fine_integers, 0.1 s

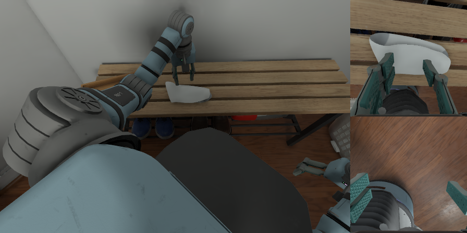R 455 -212 490, 0 0 -100, 0 -100 0, 120. L 459 365 547, 7 -3 -100, 77 -63 8, 50. Camera 82 47 1078, 36 35 -86, 69 -72 -1
45458,-21181,48969,31402,-1,-40,11994,45930,36501,54653,27823,13139,812,4992

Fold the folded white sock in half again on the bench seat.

45448,-21162,48982,31407,0,-19,11999,43851,38288,53256,27442,14596,410,4992
